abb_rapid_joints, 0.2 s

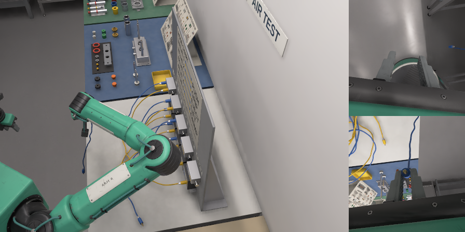R joints 121 36 -105 122 -90 57 46, 526 -37 333, 40 36 -85, -68 74 -1, 14. L joints 98 82 -105 143 70 -83 83, 394 348 162, 25 8 -96, 34 -94 1, 40. Torso joints 671. Base. Camera -95 -759 1355, 58 31 -76, 47 -88 0
T_ROB_R: MoveAbsJ [120.9,36.3,-104.7,121.5,-89.9,57.1,46.0], vmax, fine, tool0;
T_ROB_R: g_MoveTo 13.7;
T_ROB_L: MoveAbsJ [98.3,81.9,-104.7,143.4,70.0,-82.7,83.2], vmax, fine, tool0;
T_ROB_L: g_MoveTo 39.7;
Set_torso [671.5];
Set_base [0.0,0.0,0.0];

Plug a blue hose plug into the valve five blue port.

T_ROB_R: MoveAbsJ [119.7,39.8,-106.5,125.9,-90.1,58.6,45.1], vmax, fine, tool0;
T_ROB_R: g_MoveTo 0.4;
Set_base [0.1,0.0,0.0];
